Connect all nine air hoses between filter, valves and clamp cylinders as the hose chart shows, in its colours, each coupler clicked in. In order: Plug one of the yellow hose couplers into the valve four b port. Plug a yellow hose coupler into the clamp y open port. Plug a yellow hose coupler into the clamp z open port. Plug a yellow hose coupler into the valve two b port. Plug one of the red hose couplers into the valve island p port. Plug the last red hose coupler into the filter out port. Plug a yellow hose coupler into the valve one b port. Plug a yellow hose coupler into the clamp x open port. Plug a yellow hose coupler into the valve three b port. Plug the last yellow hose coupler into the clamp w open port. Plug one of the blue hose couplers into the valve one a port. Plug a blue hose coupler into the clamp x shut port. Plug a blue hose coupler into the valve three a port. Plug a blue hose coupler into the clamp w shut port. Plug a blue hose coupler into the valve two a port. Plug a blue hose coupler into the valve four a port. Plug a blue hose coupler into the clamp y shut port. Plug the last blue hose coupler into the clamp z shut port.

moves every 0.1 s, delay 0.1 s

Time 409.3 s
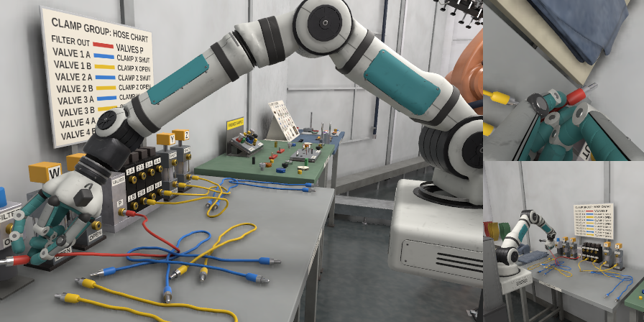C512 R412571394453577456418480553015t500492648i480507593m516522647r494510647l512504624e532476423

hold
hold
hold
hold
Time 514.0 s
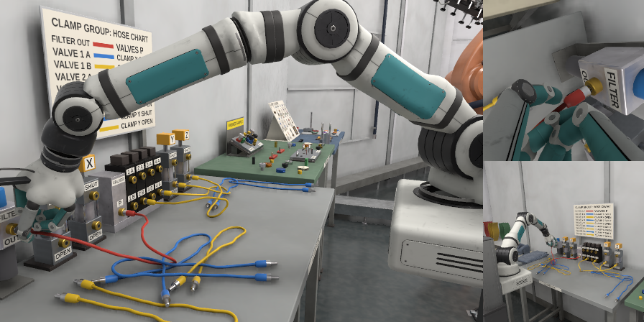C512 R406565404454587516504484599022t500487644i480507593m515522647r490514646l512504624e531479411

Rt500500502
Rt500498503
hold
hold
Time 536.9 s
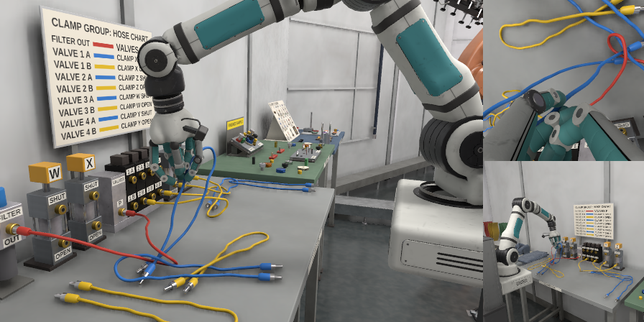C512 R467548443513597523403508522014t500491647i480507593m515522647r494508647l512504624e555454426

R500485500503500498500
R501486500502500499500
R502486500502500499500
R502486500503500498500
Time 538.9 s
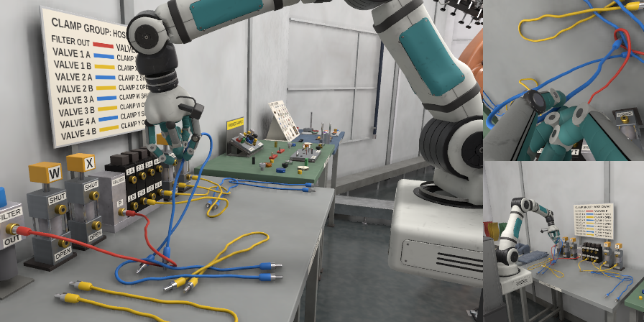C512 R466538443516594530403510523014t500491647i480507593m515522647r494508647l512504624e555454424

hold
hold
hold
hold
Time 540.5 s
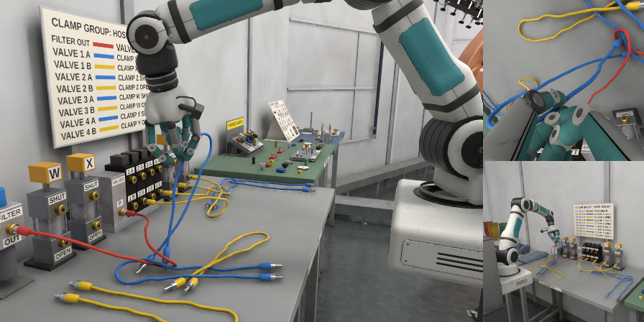C512 R466538443516594530403510523014t500491647i480507593m515522647r494508647l512504624e555454424

hold
R503497504499500500500
R506494508497500501500
R509492515495500503500
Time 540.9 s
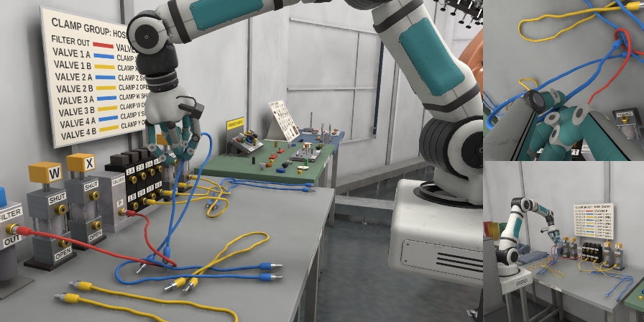C512 R467537444516594529403510522014t500491647i480507593m515522647r494508647l512504624e557453425

R512492520493500504500
R514491523492500504500
R514490524492500504500
R514492525493501504500
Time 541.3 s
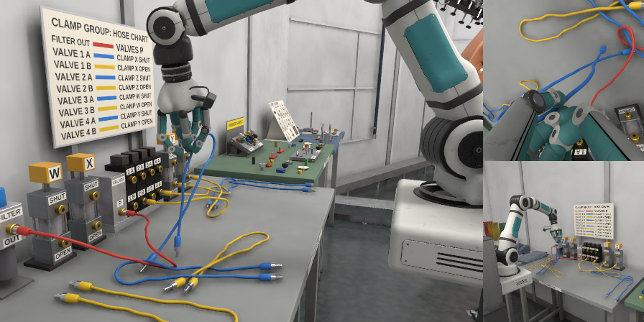C512 R472534452511598518403507521014t500491647i480507593m515522647r494508647l512504624e565449430

R514495525495501503500
R515497524497502502500
R515499524499503501500
R515500524499503501500
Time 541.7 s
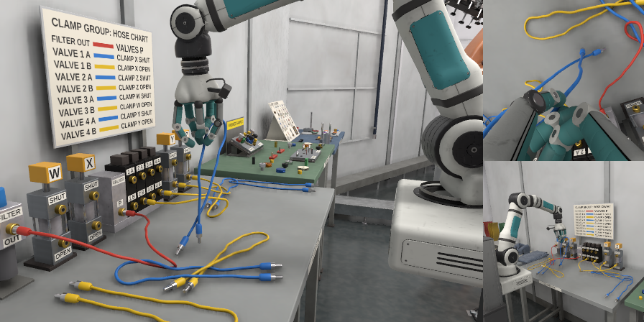C512 R477533462507599511403504524014t500491647i480507593m515522647r494508647l512504624e570446433

R516502525499503501500
R516501525500503501500
R515501524500503500500
R515501524499503500500
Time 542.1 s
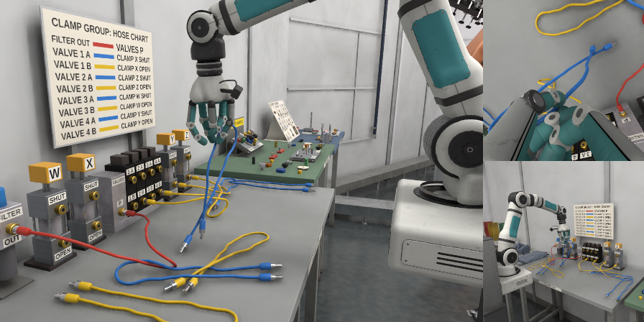C512 R483533472506599510404503527014t500491647i480507593m515522647r494508647l512504624e573445434

R515502525499503500500
R516501525500503501500
R516501524500503501500
R515501524500503500500
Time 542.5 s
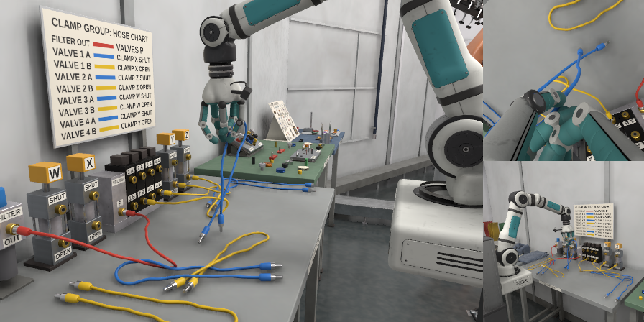C512 R490535484506599509405503532014t500491647i480507593m515522647r494508647l512504624e576445438

R515501524499503500500
R516502523499503501500
R517504522499504501500
R517507520499504502500
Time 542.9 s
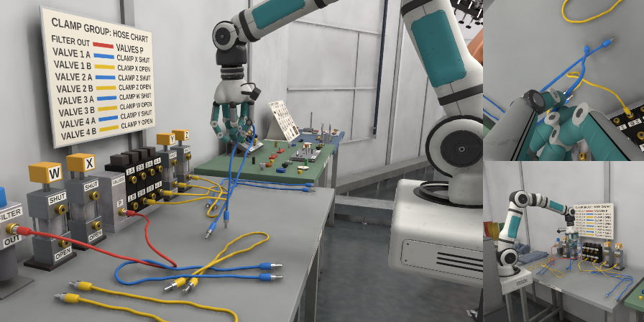C512 R497536494505600507407503537014t500491647i480507593m515522647r494508647l512504624e578445440

R517510519498503502500
R518512518497503503500
R518514517497504503500
R519514516498504503500
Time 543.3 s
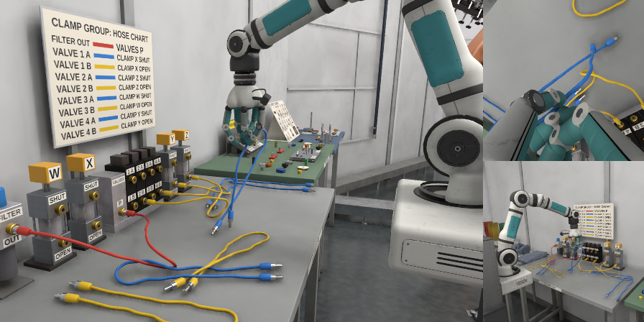C512 R504541502502600503409501542014t500491647i480507593m515522647r494508647l512504624e580445443

R518515516497504503500
R518514517497504503500
R518514517497504503500
R518513516498504503500
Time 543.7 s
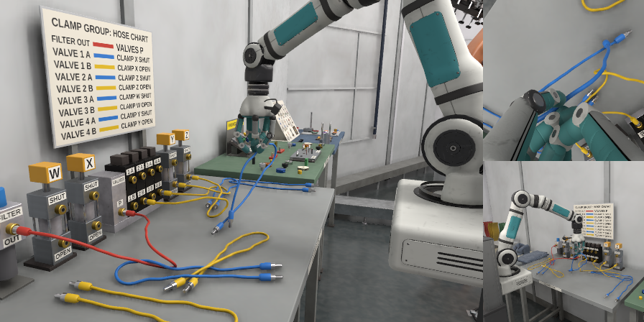C512 R511548509498600498412499547014t500491647i480507593m515522647r494508647l512504624e581445447

R516512514498503503500
R512509510498502502500
R508505507499502501500
R504501503
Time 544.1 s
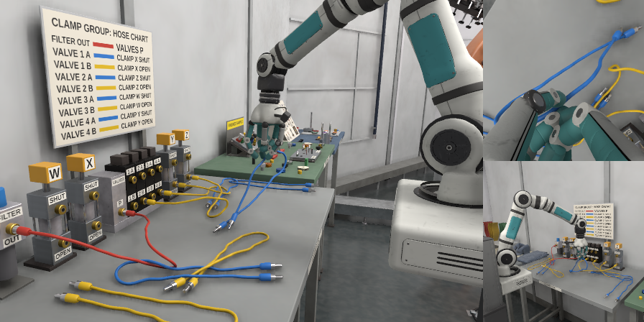C512 R517553515494600495414497551014t500491647i480507593m515522647r494508647l512504624e582446449

R502499500500500500500
hold
R501499500
hold
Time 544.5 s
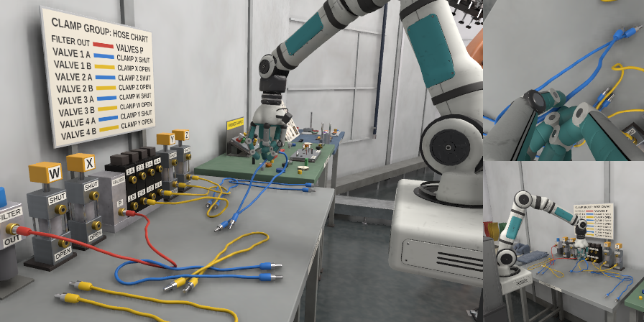C512 R517553515494600495414497552014t500491647i480507593m515522647r494508647l512504624e582446450

hold
hold
R501499499
hold
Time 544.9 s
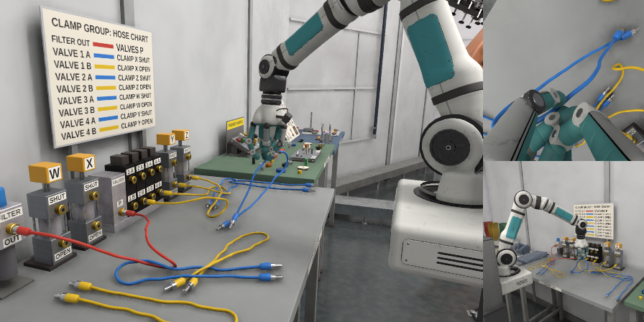C512 R517553515494600495414497552014t500491647i480507593m515522647r494508647l512504624e582446449

hold
hold
hold
R503499500500498500500
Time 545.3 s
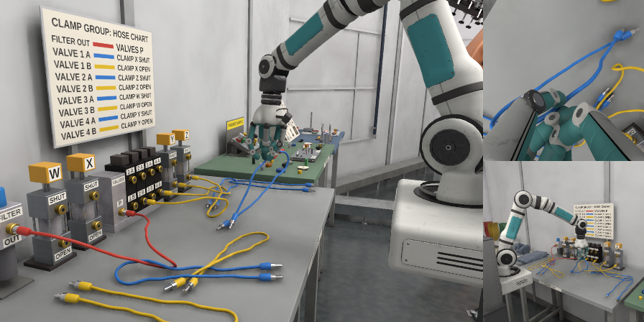C512 R517553515494600495414497552014t500491647i480507593m515522647r494508647l512504624e582446450

R505498501500496500500
R509497502500493500500
R512496503501490500500
R513496503501489499500
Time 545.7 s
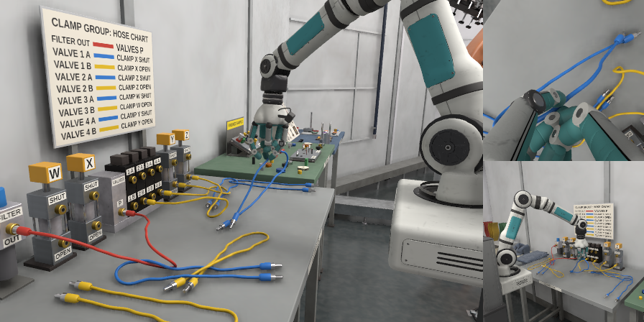C512 R520552516494600494410497544014t500491647i480507593m515522647r494508647l512504624e583445449

R513497503501488499500
R513498504501488499500
R513500505500490500500
R512505506498493501500
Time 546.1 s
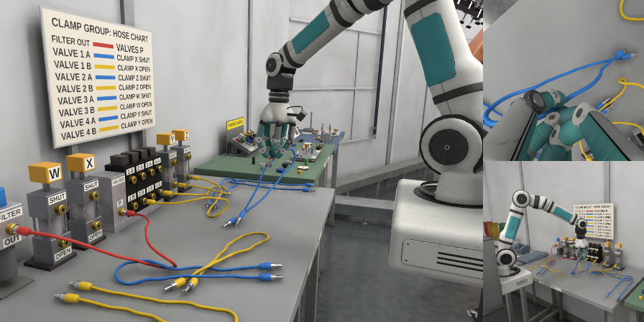C512 R525552517496600495404498528014t500491647i480507593m515522647r494508647l512504624e585445449

R510510508497495501500
R508514510496497502500
R506517510495499503500
R506517511495499503500
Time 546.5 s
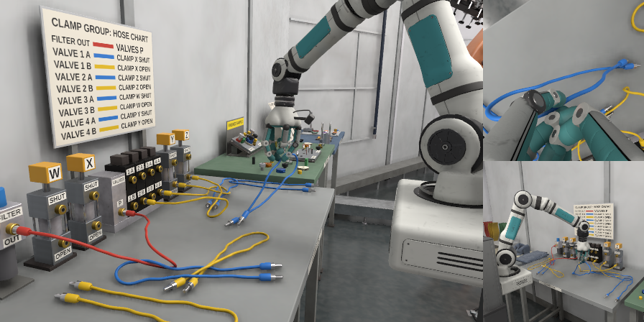C512 R529557521494599489402496521014t500491647i480507593m515522647r494508647l512504624e583447455

R507517511495499503500
R507517511495499504500
R507517510495499504500
R507517509495499503500
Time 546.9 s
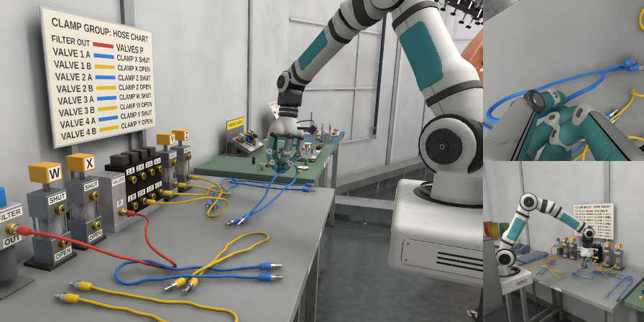C512 R531565526489598481402493520014t500491647i480507593m515522647r494508647l512504624e582452463

R506518508495500503500
R505519507495500503500
R506519507495500503500
R505519507495500503500
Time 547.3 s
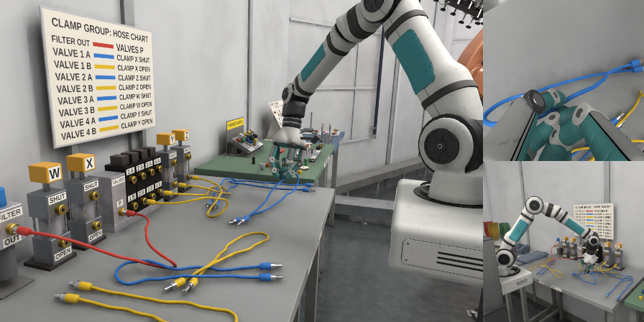C512 R533573529485595473403490520014t500491647i480507593m515522647r494508647l512504624e580457472

R505519506495500503500
R505519506495500503500
R505518506495500503500
R503516505496500503500
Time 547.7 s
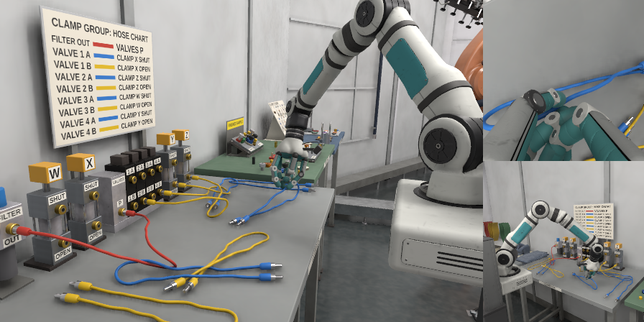C512 R535582532481592465403488521014t500491647i480507593m515522647r494508647l512504624e580464481

R502514503497500502500
R502512502497500502500
R502510501
R502509500499500501500
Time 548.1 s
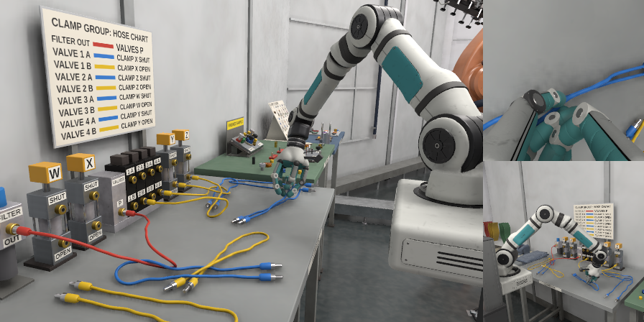C512 R536588534478589460403486522014t500491647i480507593m515522647r494508647l512504624e579469485

R501508500
R501506500499500500500
R501503500
R501501499
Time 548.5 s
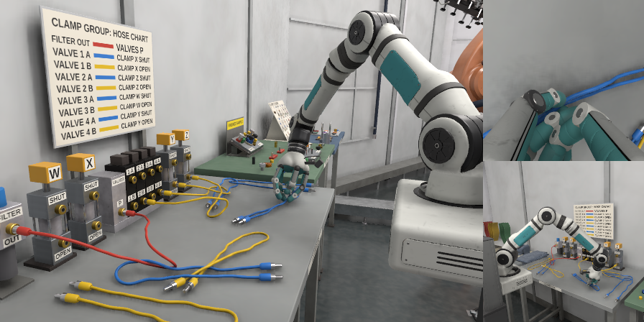C512 R536592534478589459403486522014t500491647i480507593m515522647r494508647l512504624e579471487

hold
hold
hold
Rt500492500r497506500
hold
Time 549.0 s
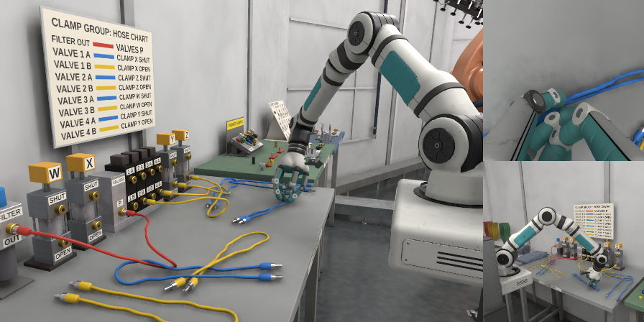C512 R536592534478589459403486522016t500490647i480507593m515522647r493508647l512504624e579471487

Rt500495499r497505500
Rt500501498
hold
hold
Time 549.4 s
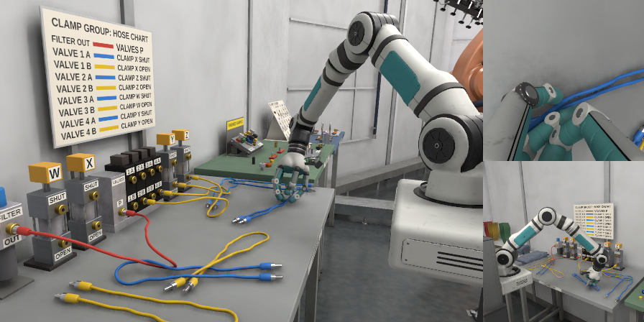C512 R536592534478589459403486522021t500486645i480507593m515522647r491513646l513504624e579471487

hold
Rt500499501
Rt500498501
Rt500497501
Rt500498501
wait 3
R500500499
hold
hold
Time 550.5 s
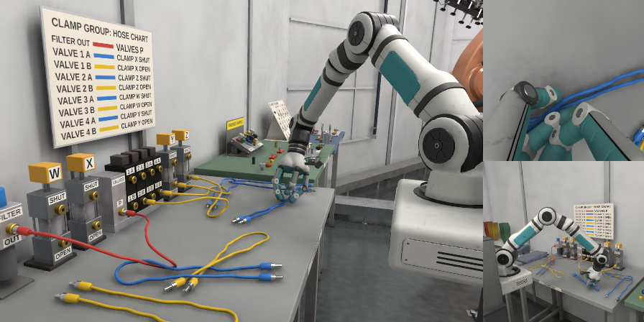C512 R536592534478589459403486522023t500484647i480507593m515522647r491513646l513504624e579471487

hold
R500497499
R500495499
R501492499
R501488499
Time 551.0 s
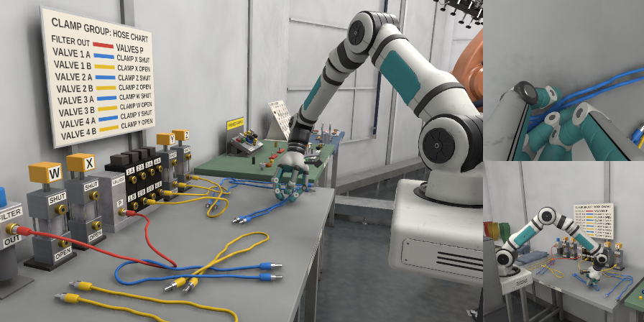C512 R536590534478589459403486522023t500484647i480507593m515522647r491513646l513504624e579470486

R501481499
R500475498
R499468496
R498463495
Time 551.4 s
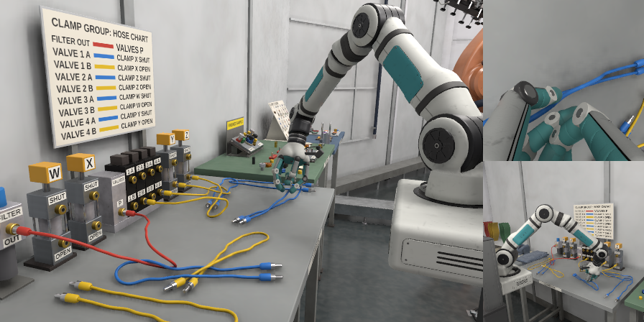C512 R536580533478589459404486522023t500484647i480507593m515522647r491513646l512504624e581465482

R498462494
R497464493
R495471492500501499500
R493479490500502497500
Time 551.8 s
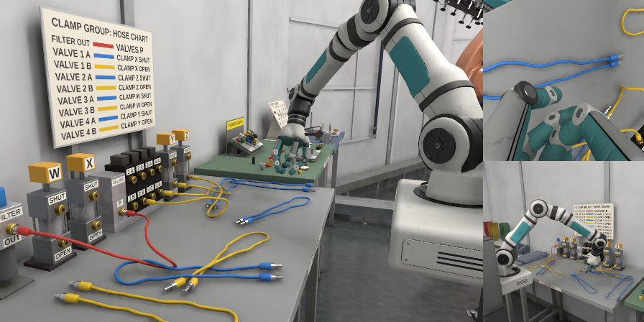C512 R534565531478589460404486523023t500484647i480507593m515522647r491513646l512504624e582458475

R489488487500504494500
R483494485501506492500
R478499483503509489500
R476501481505510488500
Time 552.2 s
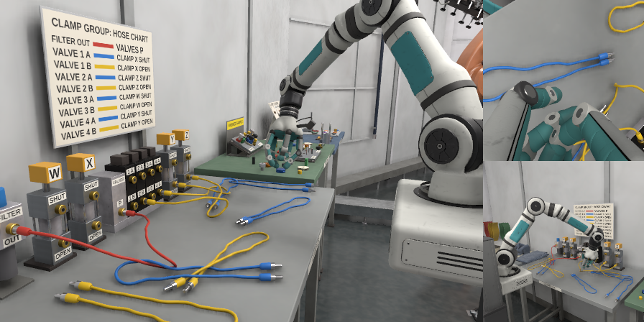C512 R527562525486592463405498532023t500484647i480507593m515522647r491513646l512504624e579456469

R474500479506511488500
R473499478507512489500
R472499477508512490500
R471499477508512491500
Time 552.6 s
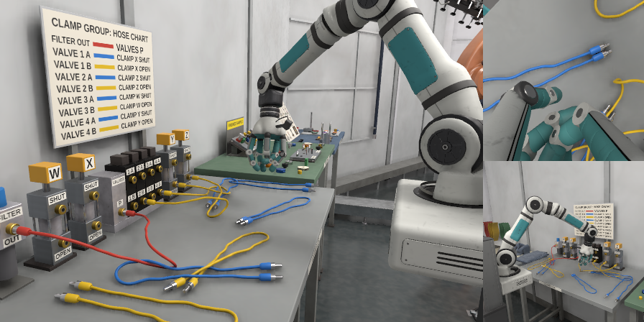C512 R515563516497597475413510548023t500484647i480507593m515522647r491513646l512504624e573454462

R471499476509512493500
R471499475509512494500
R472499474510512496500
R472499473510512498500
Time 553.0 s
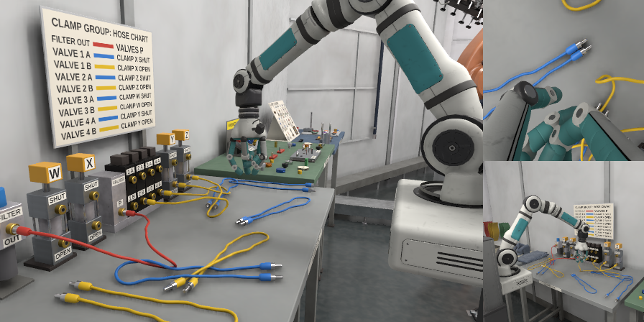C512 R501563505503599489424510565023t500484647i480507593m515522647r491513646l512504624e568453454

R473498472509512500500
R474498472509511501500
R476500471508511502500
R476500471507510503500
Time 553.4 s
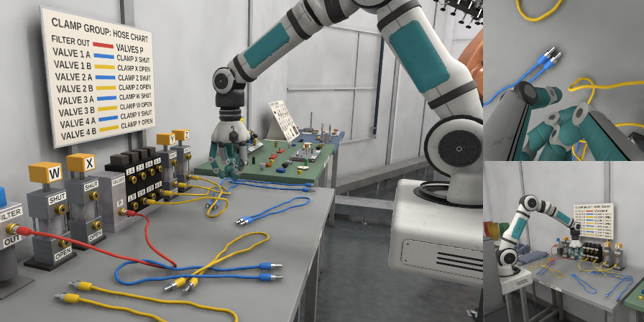C512 R490563495502600501435501576023t500484647i480507593m515522647r491513646l512504624e566452449

R477499470507510504500
R478499469507510505500
R479500468506509506500
R480500468504508506500
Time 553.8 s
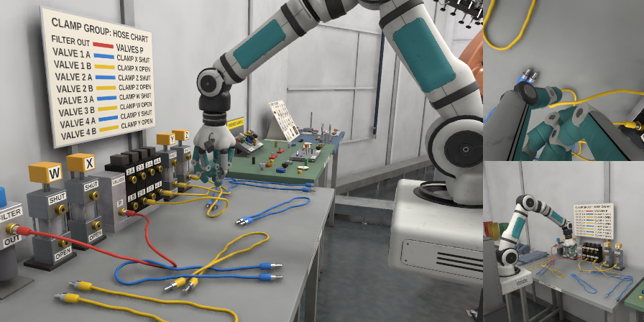C512 R478563480497599513449487585023t500484647i480507593m515522647r491513646l512504624e564451440

R481499468504508507500
R482499468503508507500
R483499468502507507500
R484500467502507508500
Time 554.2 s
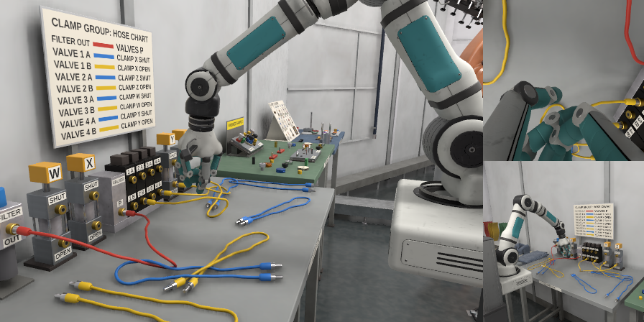C512 R469563466489598519461478590023t500484647i480507593m515522647r491513646l512504624e562450434

R486499466501507508500
R487498465500506508500
R488499465499505509500
R489499464499505509500
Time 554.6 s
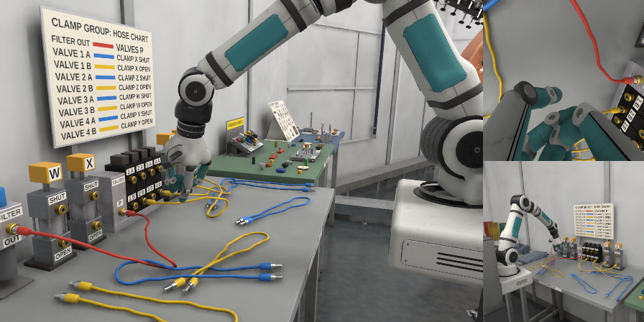C512 R463563452480596521472474592023t500484647i480507593m515522647r491513646l512504624e562450430

R490498464498506508500
R491498464497505508500
R493499463497505508500
R494499463496505508500
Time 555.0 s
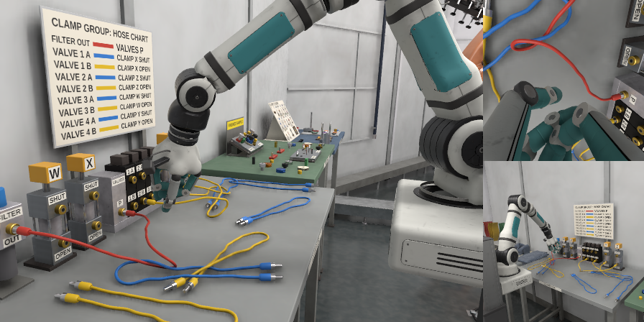C512 R457563433469593521485473595023t500484647i480507593m515522647r491513646l512504624e563449423

R495500463496504508500
R496501463495503507500
R498503462494503507500
R499505464495504506500
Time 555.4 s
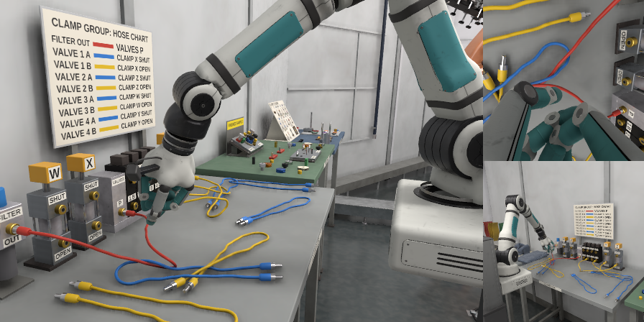C512 R455564416460590517493479598023t500484647i480507593m515522647r491513646l512504624e563449418

R499509469495503505500
R498513475495502505500
R496518484
R494521491498500501500
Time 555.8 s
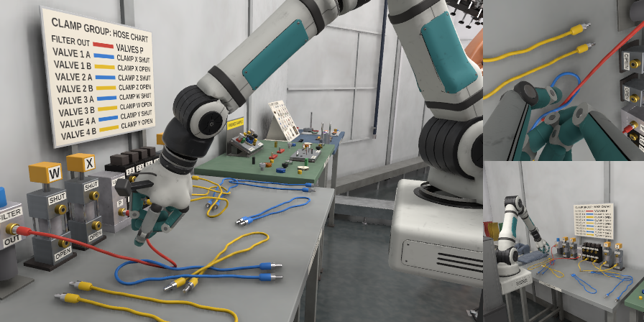C512 R453570405455588513498484599023t500484647i480507593m515522647r491513646l512504624e560452414

R492522497499500501500
R491521500
R491520501
R491519501
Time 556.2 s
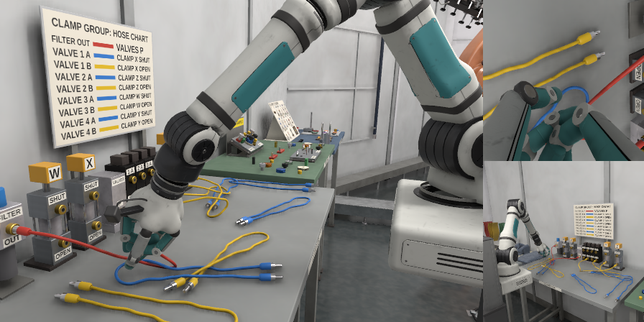C512 R449578404455588513498485599023t500484647i480507593m515522647r491513646l512504624e554456413

R491517501
R491516501
R491513502
R490509502
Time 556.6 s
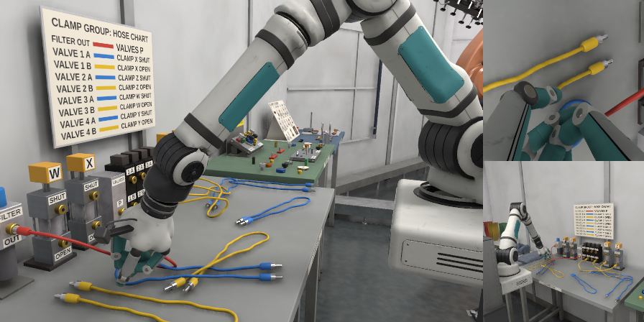C512 R444587404455588513498485599023t500484647i480507593m515522647r491513646l512504624e545462412

R490504503
R489501503
R489499503
R489500503
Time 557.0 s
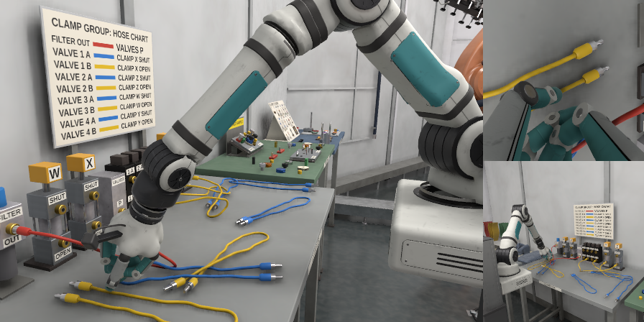C512 R438589406455588513498485599023t500484647i480507593m515522646r491513646l512504624e542466412

R489499504
R489499504
R491499503
R492499503
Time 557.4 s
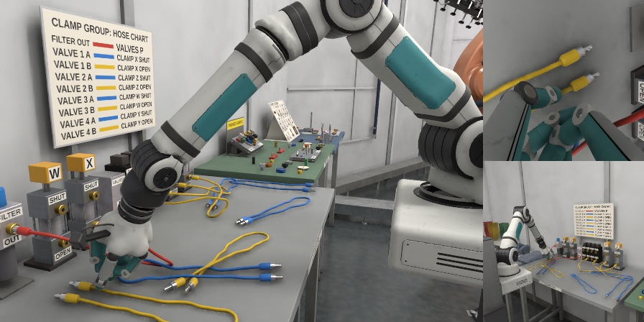C512 R434589407455588513498485599023t500484647i480507593m514522646r491513646l512504624e540468413

R495499502
R497499501
R499499501
hold
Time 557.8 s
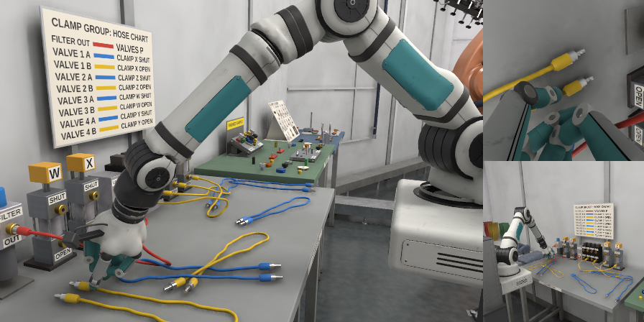C512 R431589407455588513498485599023t500484647i480507593m514522646r491513646l512504624e538470413

hold
hold
hold
hold
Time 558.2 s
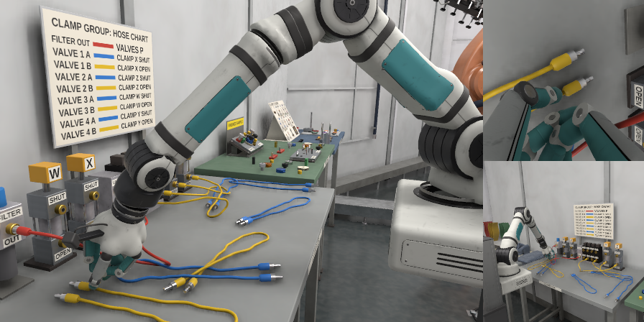C512 R431589408455588513498485599023t500484647i480507593m514522646r491513646l512504624e538470413

R502498501
hold
hold
hold
